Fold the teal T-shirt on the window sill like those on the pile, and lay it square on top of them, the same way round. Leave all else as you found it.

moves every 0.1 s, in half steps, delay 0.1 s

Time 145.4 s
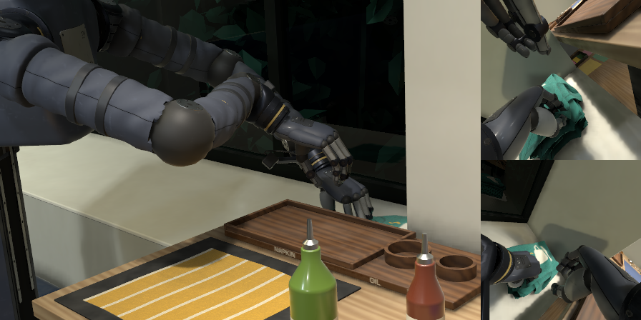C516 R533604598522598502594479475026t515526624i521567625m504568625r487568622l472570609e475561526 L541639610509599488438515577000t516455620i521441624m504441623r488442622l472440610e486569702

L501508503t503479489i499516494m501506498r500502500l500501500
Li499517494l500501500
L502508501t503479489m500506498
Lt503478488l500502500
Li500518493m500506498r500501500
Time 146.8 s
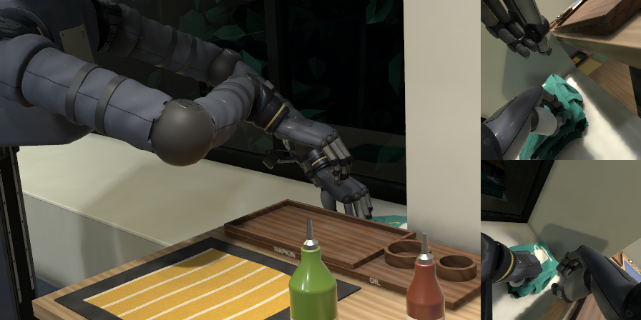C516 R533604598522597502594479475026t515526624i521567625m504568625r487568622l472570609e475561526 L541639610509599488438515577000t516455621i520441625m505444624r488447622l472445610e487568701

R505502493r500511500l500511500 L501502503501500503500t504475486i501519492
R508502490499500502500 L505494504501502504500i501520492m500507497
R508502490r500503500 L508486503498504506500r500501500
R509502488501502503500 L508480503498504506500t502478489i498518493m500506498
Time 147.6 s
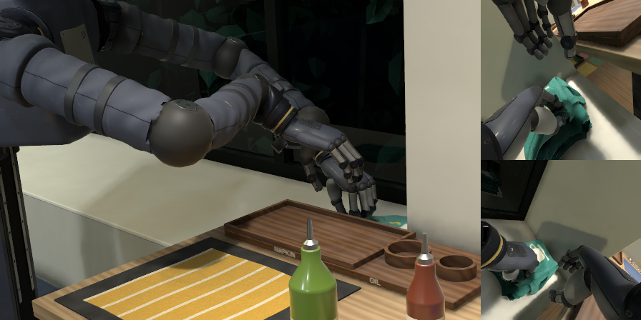C516 R535605594520598501594481473050t515514624i521579625m504579625r487580622l472581609e474561524 L543634611502599486441513579000t517454622i522441626m504445624r488448622l473446610e490562702

R510506491501504503500 L516482508493508512500m500503499e508482496
R507508492499504504500 L521482508491510514500e505494493
R507510494499506504500 L524482511489514517500
R508514495499508504500 L526482511489516519500
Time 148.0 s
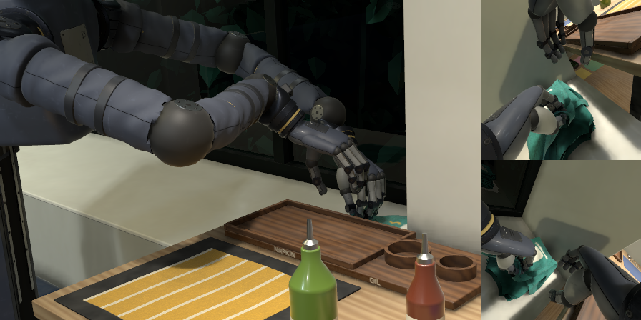C516 R537607592517599500594484470050t515514624i521579625m504579625r487580622l472581609e474561524 L547629613491598480446512583000t516454622i521441626m504445625r488449622l473447610e491559701

R508520496498508506500 L527482512489516519500t500490496i499512496
R508528495498510506500 L527484512489516519500t501486494i499514495m501504498
R508534495498512506500e505508521 L526486510491514520500t501483492i499516494m501505498
R508536496497512508500 L523490508494512517500t502480490i499518493m501506497
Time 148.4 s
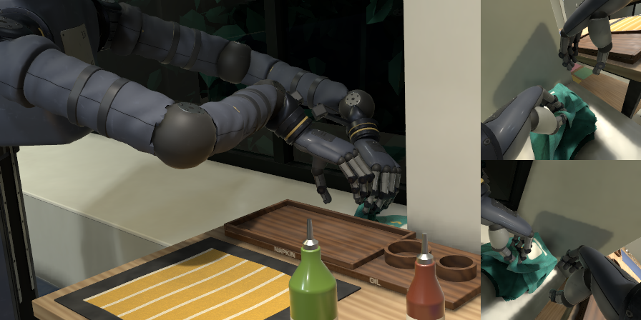C516 R539612591513599498592488463050t515514624i521579625m504579625r487580622l472581609e475563527 L552626615474593474454512588000t516454622i521441626m504446624r488449622l473447610e492563694

R505536498495512507500 L517490506495510513500t502477488i499520492m500507497
R503540499496512505500 L511492504497508508500t502479489i499519492m500506497
R504540501496512505500 L508496503499504504500t501486493i500515494m500504498r500501500
R504542501495514507500 L504498501499502502500t501491497i501512496m500503499l500501500
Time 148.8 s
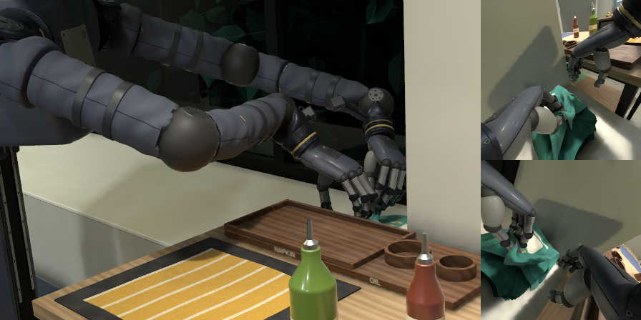C516 R540621590507600494589491455050t515514624i521579625m504579625r487580622l472581609e475565533 L555624616465589473459512591000t516453622i520441626m504446624r488449622l473447610e495564684

R503544503497514508500 L504498501499502502500
R503546503498512506500 L504498501499502502500
R506544502496512505500e502510535
R504536501496510505500 Li498513496r500501500
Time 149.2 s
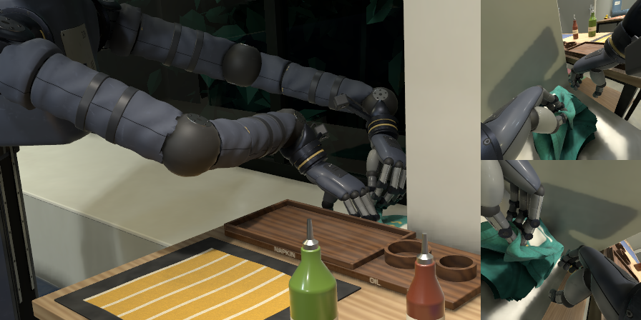C516 R541630591501600491585494447050t515514624i521579625m504579625r487580622l472581609e475570540 L556623617463589472460512591000t517454622i522441626m503445625r488450622l472448610e496563681

R503522503497506503500 L500500500
R499512502 Lt500490496
R500504500500502500500 Ll500501500
Lm501504498
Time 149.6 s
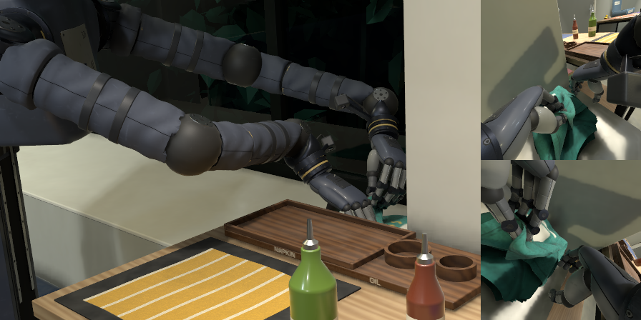C516 R541635591499599489582495444050t515514624i521579625m504579625r487580622l472581609e475571545 L556623617463589472460512591000t516454623i521441627m503446625r488450622l472448610e496563680

hold
Rt500501500r500498500l500499500
R500504500t500506500i500497500m500499500
R500508500502502501500t500502500i500498500m500498500
R500512500502504501500t500506500i500497500l500499500
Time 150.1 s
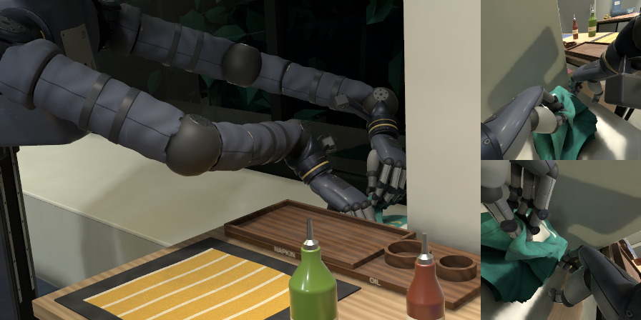C516 R541635591499599490582495443046t515517624i521578625m504579625r487578622l472581609e475571545 L556623617463589472460512591000t517454623i521441627m504446625r488450622l472449610e496563680

R500512500500504500500t500498500i501500500
R499512502500504500500t500498500i500501500
R499510502i500501500
R500510500502504501500
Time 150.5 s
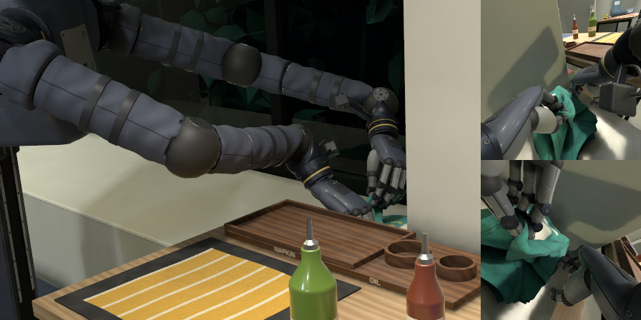C516 R541638591498600490580496441045t515518624i521577625m504578625r487578622l472580609e475572547 L556623617463589472460512591000t517454623i521441627m504446625r488450622l472449610e496563680

R500510500
R500510500501504498500
R500512500501504498500
R500512500502504501500
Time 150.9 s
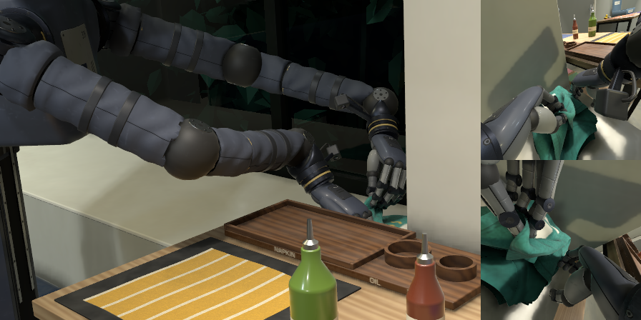C516 R541640591498600491579496439046t515516624i521577625m504578625r487578622l472580609e474573548 L556623617463589472460512591000t517454623i521441627m504446625r488450622l472449610e496563680

R499512502
R499510502500502500500
R500510500500504500500
R500510500
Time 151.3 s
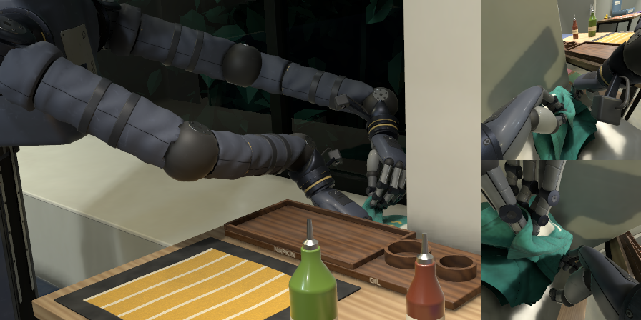C516 R541643592498600492577497436046t515516624i521577625m504578625r487578622l472580609e474575550 L556623617463589472460512591000t517454623i521441627m504446625r488450622l472449610e496563680

R500512500502504501500
R500512500502504501500
R500512500500504500500
R499512502500504500500
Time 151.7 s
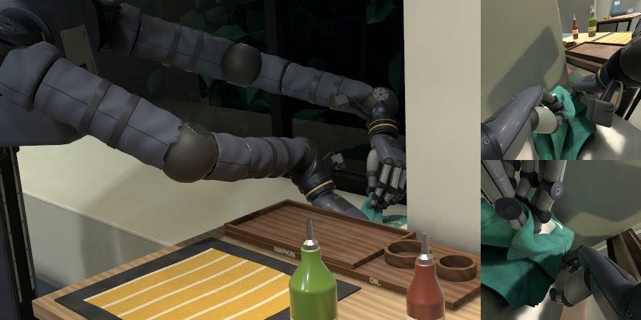C516 R541645591497600493575498434046t515516624i521577625m504578625r487578622l472580609e473575551 L556623617463589472460512591000t517454623i521441627m504446625r488450622l472449610e496563680

R499512502
R500512500502502501500i500499500
R500508500
hold
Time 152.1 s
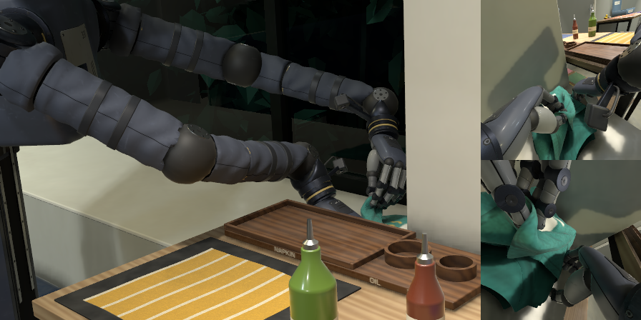C516 R541648592497600494574498432046t515516624i521577625m504578625r487578622l472580609e473577553 L556623617463589472460512591000t517454623i521441627m504446625r488450622l472449610e496563680

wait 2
Rt500503500i501497500m500498500r500497500l500499500
Rt500506499i500497500m500499500r500494500l500494500
Rt500502500i500499500m500499500r500498500l500499500
Rt500507499i500496500m500498500r500495500l500494500
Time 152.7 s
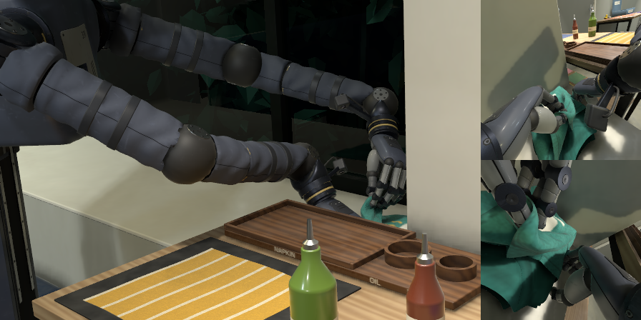C516 R541648592497600494574498432042t515518624i521575625m504576625r487575622l472578609e473577553 L556623617463589472460512591000t517454623i521441627m504446625r488450622l472449610e496563680

Rt500500501i500498500m500499500r500499500l500499500
R502500501t500503500r500497500l500496500
Rt501513497i500492498m500496499r500497500l500497500
R499500502t500501500i500499500m500499500r500499500l500499500
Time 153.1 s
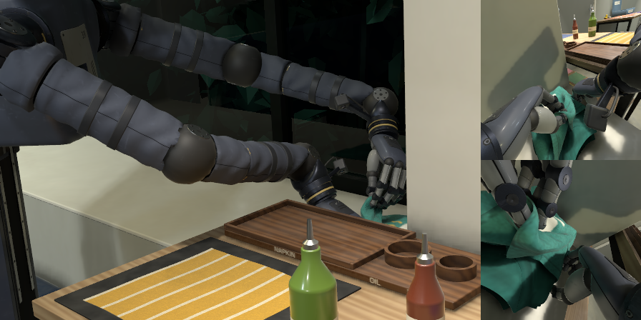C516 R541648592497600494574498432037t515522624i521573625m504575625r487571622l472574610e473577554 L556623617463589472460512591000t517454623i521441627m504446625r488450622l472449610e496563680

Rt500508499i500495500m500497500r500498500l500497500
Rt501516495i500491498m500495499r500497500
Rt503530489i500483496m500491498l500497500
Rt503527488i500484495m500490497r500496500l501496500
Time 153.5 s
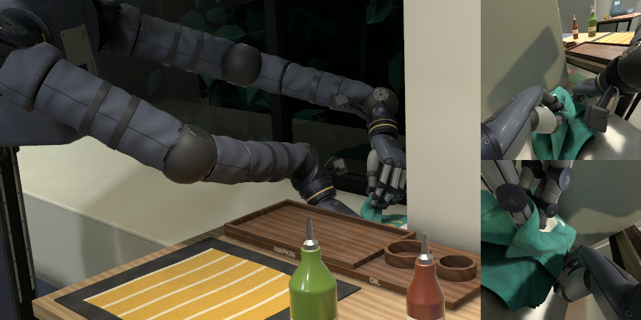C516 R541648592497600494574498432015t516537621i521564624m504570624r487568622l472570610e473577554 L556623617463589472460512591000t517454623i521441627m504446625r488450622l472449610e496563680

R499500502t502517493i500489497m500492498r500496500l501495500
Ri499490497m500494499r500495500l500495500
Rt501508497m500496500r500496500l500496500
Rt498479508i500504502m500502503r500499500l500500499
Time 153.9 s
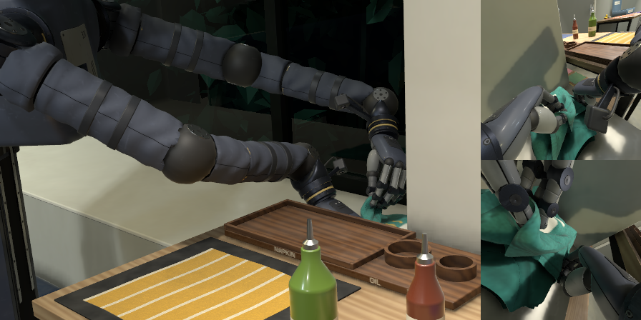C516 R541648592497600494574498432000t517552616i521559623m504560622r487563622l472565610e473577554 L556623617463589472460512591000t517454623i521441627m504446625r488450622l472449610e496563680

Rr500501500l500501500
hold
hold
Ri500502501
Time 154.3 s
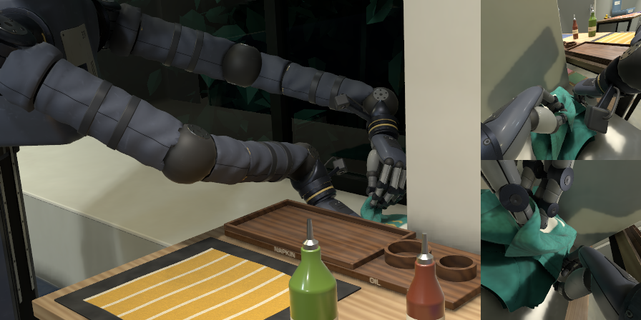C516 R541648592497600494574498432015t515532624i521562625m504563625r487563622l472566609e473577554 L556623617463589472460512591000t517454623i521441627m504446625r488450622l472449610e496563680

Rt500495501i500506501m500504501r500504500l500504500
R496500501499502497500t500487500i500515500m500513500r500513500l501511500
R493498502498504495500i500517499m500512500r500510500
R491498501496506492500i500510500r500508500l500508500
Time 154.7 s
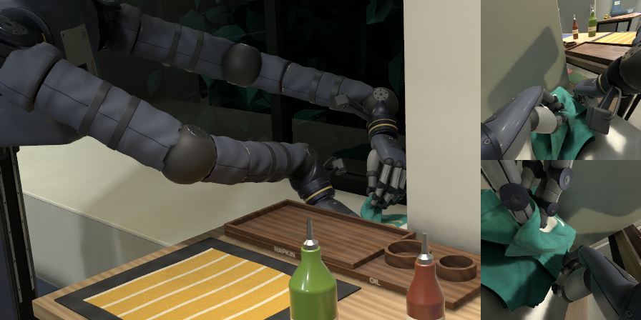C516 R541648592498600493573497432032t515524625i521572626m504570625r487571622l473572610e473577554 L556623617463589472460512591000t517454623i521441627m504446625r488450622l472449610e496563680

R489498502495508490500i500501500
R489500502495508490500
R490500503495508490500i500497500
R493500502497510490500
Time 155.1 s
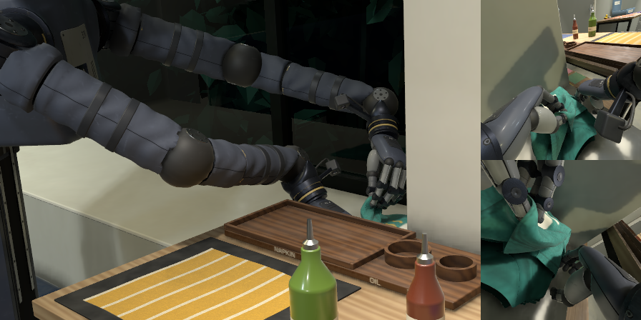C516 R539648592505599490569490428042t515519624i521576625m504575625r487576622l472577610e472578554 L556623617463589472460512591000t517454623i521441627m504446625r488450622l472449610e496563680

R495500502496510492500
R497500503496510492500
R497500503498508493500
R499500502498510493500
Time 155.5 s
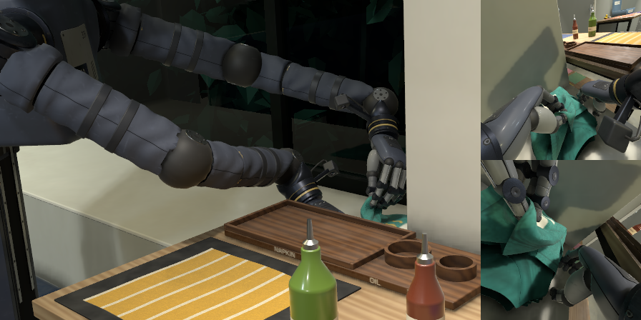C516 R538648593509599488563484424042t515518624i521575625m504575625r487576622l472577610e471579557 L556623617463589472460512591000t517454623i521441627m504446625r488450622l472449610e496563680

R501500504498510493500
R500500506498510495500
R501500504499510496500
R501500504499508496500
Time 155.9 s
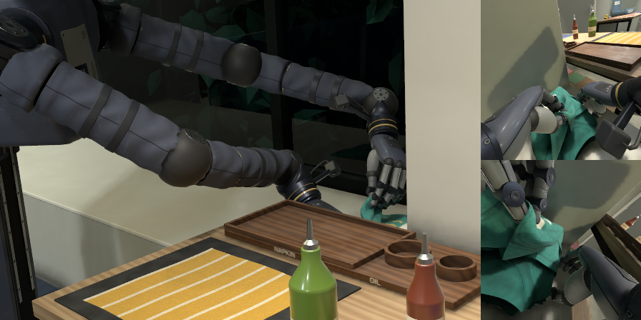C516 R538648594513598485556480419042t515518624i521575625m504575625r487576622l472577610e470580560 L556623617463589472460512591000t517454623i521441627m504446625r488450622l472449610e496563680

R502500501
R502500501501502498500
hold
hold
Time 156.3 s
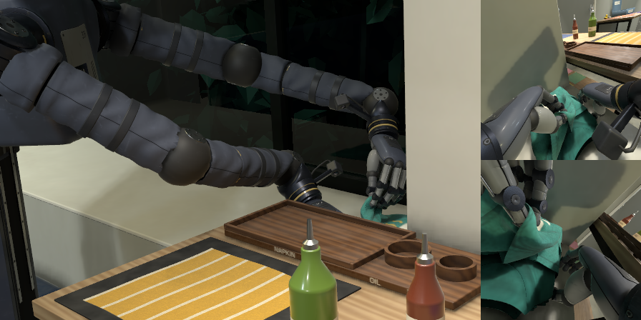C516 R539648594515598485553479418042t515518624i521575625m504575625r487576622l472577610e470580563 L556623617463589472460512591000t517454623i521441627m504446625r488450622l472449610e496563680

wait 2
R502498501
R504498499
R507500498
R507500498
hold
